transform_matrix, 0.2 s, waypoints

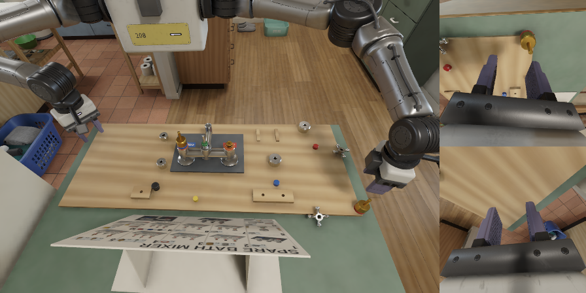R 417 -177 1019, 0 0 -100, 76 -65 0, 40. L 547 619 973, 0 0 -100, 97 -24 0, 46. Base. Camera 844 253 1485, -62 -6 -78, -4 100 -5
right matrix: 0.651 0.759 -0.001 0.417 0.759 -0.651 0.001 -0.177 0.000 -0.002 -1.000 1.019; gripper: 0.040
left matrix: 0.237 0.972 0.001 0.547 0.972 -0.237 0.000 0.619 0.000 0.001 -1.000 0.973; gripper: 0.046
base: 0.000 0.000 0.000

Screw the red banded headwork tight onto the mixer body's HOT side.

right matrix: 0.651 0.759 -0.003 0.417 0.760 -0.651 0.001 -0.177 -0.001 -0.003 -1.000 1.019
left matrix: 0.237 0.971 -0.002 0.546 0.971 -0.237 0.000 0.618 -0.001 -0.002 -1.000 0.972
base: 0.028 0.000 0.000
